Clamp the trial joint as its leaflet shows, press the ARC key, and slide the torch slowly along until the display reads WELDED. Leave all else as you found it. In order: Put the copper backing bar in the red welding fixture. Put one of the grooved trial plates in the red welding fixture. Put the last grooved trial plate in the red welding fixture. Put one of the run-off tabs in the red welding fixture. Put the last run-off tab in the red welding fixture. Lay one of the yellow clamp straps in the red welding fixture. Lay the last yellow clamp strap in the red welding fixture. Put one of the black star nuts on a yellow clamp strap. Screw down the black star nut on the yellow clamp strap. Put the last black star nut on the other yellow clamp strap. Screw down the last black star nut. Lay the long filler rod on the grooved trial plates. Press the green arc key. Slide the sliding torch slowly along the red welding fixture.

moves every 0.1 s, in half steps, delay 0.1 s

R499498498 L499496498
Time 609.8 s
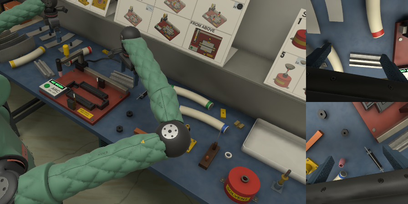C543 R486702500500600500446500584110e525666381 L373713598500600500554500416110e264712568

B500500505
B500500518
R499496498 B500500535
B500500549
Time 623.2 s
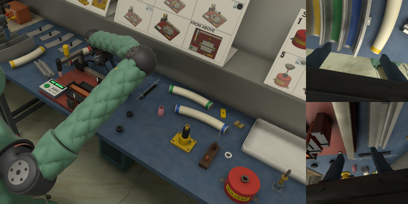C543 R465731547548584476541502591060e497646453 L301713592500600500579500439110e209712526

R523524580513508514500
R513524561512508516500
R507524537509506513500
R502516517
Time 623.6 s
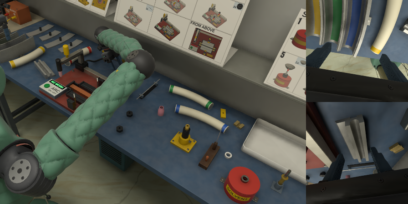C543 R469737561539590479546501589060e498655459 L301713592500600500579500439110e208712526

R499504504
hold
hold
R513502491506500510500
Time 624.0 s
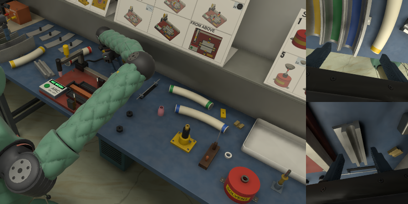C543 R468737561538590480546500589060e498656459 L301713592500600500580500439110e208712526

R523508483511500519500
R530514481513500522500
R523518483511500519500
R513522491507500512500
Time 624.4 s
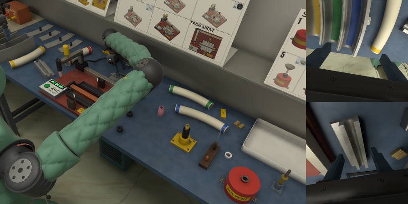C543 R473740559526596487546499589060e508660451 L301712592500600500579500439110e208712526

R505526495
R499528498499500502500
R499526496
R501514496
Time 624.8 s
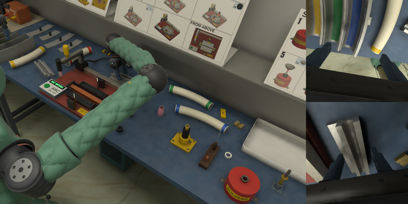C543 R474746558523597488546500589060e510664451 L301713592500600500580500439110e208712526

hold
hold
R499496498500500500460
R501496498500500500460
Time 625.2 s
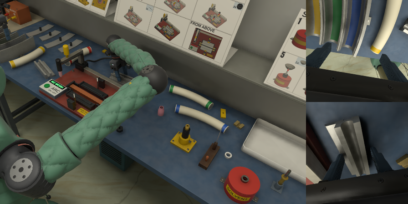C543 R474747558523597488546500589060e510664451 L301713592500600500579500439110e208712526

R501496498500500500460
R501498498500500500460
hold
hold
hold
